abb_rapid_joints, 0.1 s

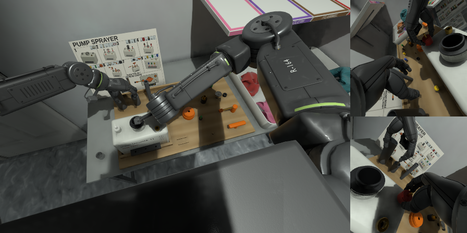R joints 89 23 -117 125 37 -80 113, 420 -22 183, 0 0 -100, 100 4 0, 22, tips 10 21 104, 20 56 105, 4 55 104, -8 36 47, -19 35 43. L joints 82 42 -101 94 106 -42 -39, 511 87 192, 0 0 -100, -18 98 0, 49, tips 12 -8 104, 20 -69 105, 5 -70 105, -8 -34 55, -18 -33 50. Torso joints 851. Base. Head -15 61. Camera 117 -18 683, 46 -13 -88, -26 -97 0
T_ROB_R: MoveAbsJ [89.4,22.7,-116.6,124.6,36.7,-80.3,113.3], vmax, fine, tool0;
T_ROB_R: g_MoveTo 21.5;
T_ROB_R: Set_thumb [9.8,21.1,104.2];
T_ROB_R: Set_index [20.4,55.7,105.2];
T_ROB_R: Set_middle [4.3,54.7,104.1];
T_ROB_R: Set_ring [-8.3,35.8,47.0];
T_ROB_R: Set_little [-18.6,35.3,42.9];
T_ROB_L: MoveAbsJ [82.5,41.9,-101.3,94.2,105.9,-42.2,-38.6], vmax, fine, tool0;
T_ROB_L: g_MoveTo 48.9;
T_ROB_L: Set_thumb [12.2,-8.1,104.4];
T_ROB_L: Set_index [20.4,-69.4,105.0];
T_ROB_L: Set_middle [5.5,-69.7,104.9];
T_ROB_L: Set_ring [-8.4,-33.9,55.3];
T_ROB_L: Set_little [-18.0,-33.0,50.1];
Set_torso [850.8];
Set_base [0.0,0.0,0.0];
Set_head [-15.1,61.2];

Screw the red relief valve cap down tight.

T_ROB_R: MoveAbsJ [92.1,19.8,-118.6,123.7,40.2,-81.6,118.9], vmax, fine, tool0;
T_ROB_R: g_MoveTo 6.4;
T_ROB_R: Set_thumb [21.9,39.4,99.0];
T_ROB_R: Set_index [17.9,44.5,101.9];
T_ROB_R: Set_middle [4.3,48.3,101.5];
T_ROB_R: Set_ring [-8.5,35.1,46.6];
T_ROB_R: Set_little [-18.3,35.3,43.0];
T_ROB_L: MoveAbsJ [82.5,41.9,-101.3,94.2,105.9,-42.3,-38.6], vmax, fine, tool0;
T_ROB_L: g_MoveTo 49.1;
T_ROB_L: Set_thumb [12.4,-8.0,104.3];
T_ROB_L: Set_index [20.4,-69.6,105.0];
T_ROB_L: Set_middle [5.5,-69.8,104.9];
T_ROB_L: Set_ring [-8.6,-33.6,55.0];
T_ROB_L: Set_little [-17.4,-33.2,49.5];
Set_torso [849.9];
Set_base [0.0,0.1,0.0];
